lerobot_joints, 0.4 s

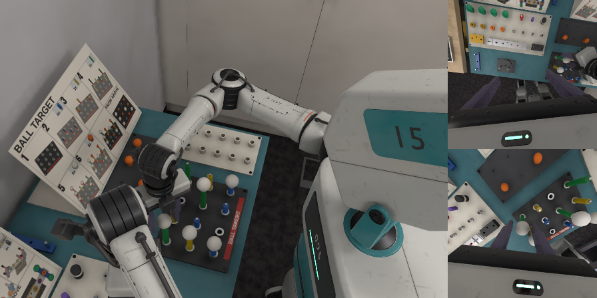R joints 85 42 -79 104 -92 99 -57, 451 -180 991, 0 0 -100, -87 -48 0, 52. L joints 121 14 -90 70 116 -107 60, 470 59 1216, 0 0 -100, 0 -100 0, 128. Torso joints 397. Camera 374 313 1949, -7 -60 -80, -100 4 6
{"right_j1.pos": 85.1, "right_j2.pos": 41.8, "right_j3.pos": -78.6, "right_j4.pos": 104.2, "right_j5.pos": -91.5, "right_j6.pos": 98.5, "right_j7.pos": -57.0, "right_grip.pos": 41, "left_j1.pos": 120.8, "left_j2.pos": 14.0, "left_j3.pos": -89.6, "left_j4.pos": 70.0, "left_j5.pos": 116.3, "left_j6.pos": -107.0, "left_j7.pos": 60.2, "left_grip.pos": 100, "t1.pos": 397.4}

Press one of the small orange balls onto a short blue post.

{"right_j1.pos": 87.9, "right_j2.pos": 41.1, "right_j3.pos": -76.9, "right_j4.pos": 103.2, "right_j5.pos": -88.8, "right_j6.pos": 101.6, "right_j7.pos": -56.9, "right_grip.pos": 41, "left_j1.pos": 120.8, "left_j2.pos": 14.0, "left_j3.pos": -89.6, "left_j4.pos": 70.0, "left_j5.pos": 116.3, "left_j6.pos": -107.0, "left_j7.pos": 60.2, "left_grip.pos": 100, "t1.pos": 397.5}
